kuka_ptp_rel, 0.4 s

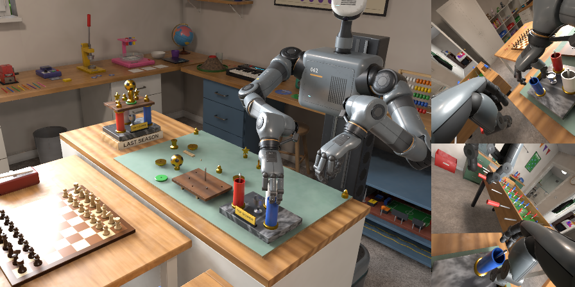R joints 68 11 -61 69 50 -56 23, 644 173 153, 3 2 -100, 69 72 4, 59, tips 16 9 124, 27 84 125, 6 84 124, -13 40 66. L joints 22 48 -1 116 50 -90 13, 580 312 251, 0 0 -100, -97 26 0, 20, tips 17 -29 123, 25 -65 125, 6 -65 124, -13 -40 67. Torso joints 634. Base. Camera 1521 832 799, -63 -66 -40, -73 68 2

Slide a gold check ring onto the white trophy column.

R: PTP_REL {A1 -2.05, A2 11.24, A3 4.35, A4 15.08, A5 9.14, A6 -4.97, A7 -9.52}
R: GRIP(59.7)
R: SET_ring({ring_x 0.2, ring_y -0.3, ring_z 1.5})
L: PTP_REL {A1 0.04, A2 -0.02, A3 -0.07, A4 -0.02, A5 -0.04, A6 0.01, A7 0.02}
